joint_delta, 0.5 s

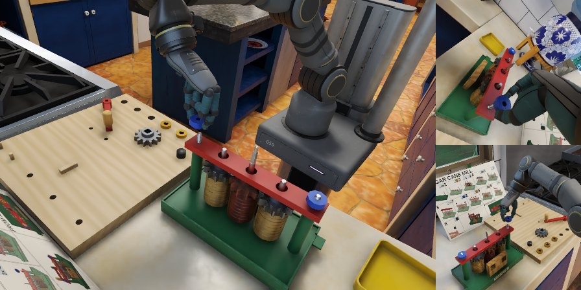R joints 19 35 6 55 33 95 -96, 527 -22 194, 0 0 -100, 10 100 0, 14, tips 11 21 104, 12 57 105, 5 37 53. Torso joints 532. Base. Camera 846 267 471, -63 -48 -61, -67 74 11

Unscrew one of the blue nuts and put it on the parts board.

R524475479532516448556486t502512497i502488497 B500500500
